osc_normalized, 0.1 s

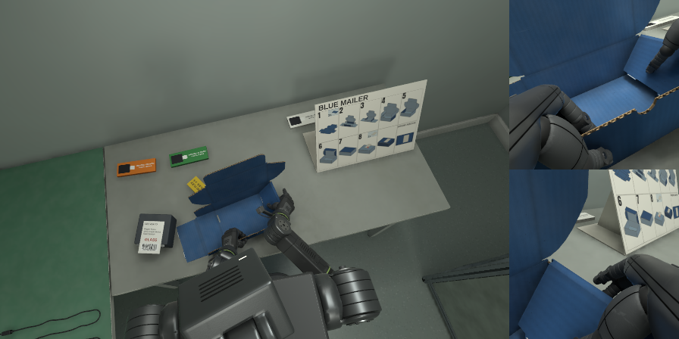R 434 -140 848, 50 25 -83, 53 -85 7, 54, tips 16 4 104, 18 87 105, 4 54 105, -10 53 102, -23 76 91. L 319 5 841, 12 -46 -88, -99 -14 -7, 0, tips 13 -25 104, 17 -35 103, 4 -34 101, -10 -39 102, -23 -40 91. Base. Camera 90 -31 1947, 40 -4 -92, -17 -98 -3

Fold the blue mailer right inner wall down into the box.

[0.000, 0.000, 0.000, 0.000, 0.000, 0.000, -0.26, 0.000, 0.000, 0.000, 0.000, 0.000, 0.000, 0.000, -0.008, 0.000, 0.000, -0.009, 0.000, 0.000, 0.000, 0.000, 0.000, 0.000, 0.000, 0.000, 0.000, 0.000, 1.00, 0.000, 0.000, 0.000, 0.000, 0.000, 0.000, 0.000, 0.000, 0.000, 0.000, 0.000, 0.000, 0.000, 0.000, 0.000, 0.000, 0.000, 0.000]
